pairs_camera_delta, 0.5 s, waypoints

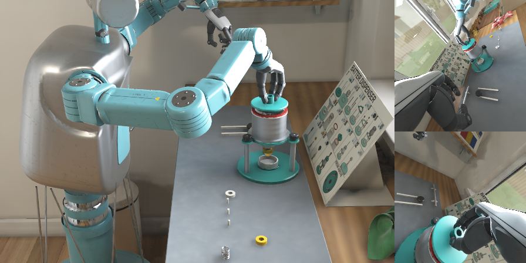R 205 -97 1575, 4 89 46, 73 -34 60, 18, tips 16 29 124, 24 62 126, 7 63 125. L 77 -280 1881, 3 89 45, -74 -28 61, 13, tips 17 -27 106, 17 -67 107, 7 -43 74. Base. Camera 865, -3 -89 -45

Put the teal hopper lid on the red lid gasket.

R: position x=+2 y=+14 z=+5 rotation rx=+0.4 ry=+0.1 rz=-0.2 grip=-15 thumb thumb_x=+1 thumb_y=+13 thumb_z=-4 index index_x=-1 index_y=-7 index_z=-2 middle middle_x=+0 middle_y=-5 middle_z=-2 | L: position x=+0 y=+0 z=+0 grip=+1 thumb thumb_x=+0 thumb_y=+0 thumb_z=+0 index index_x=+0 index_y=+0 index_z=+0 middle middle_x=+0 middle_y=+0 middle_z=-1 | base forward=+0 left=+0 turn_left=+0.0
